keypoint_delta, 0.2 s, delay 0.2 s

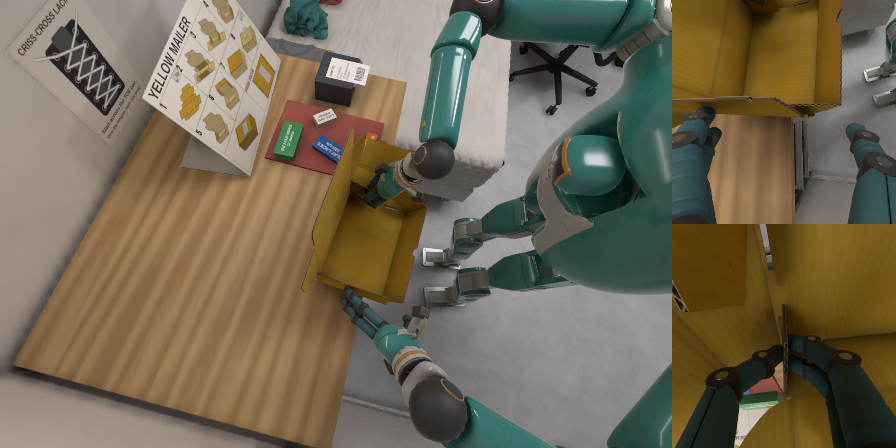R 111 687 339, -39 91 16, -39 -1 -92, 0, tips 0 -7 145, 12 8 147, -12 6 145. L 117 632 49, -15 79 59, 89 37 -26, 126, tips 0 73 146, 12 -76 146, -12 -73 147. Base. Camera 741, 5 94 34, 100 -5 0

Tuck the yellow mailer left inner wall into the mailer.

R500509500501500502501500502t500524486i500479489m500482491 L502499503498503497499501500t500502499i500500500m500499500 B500500500
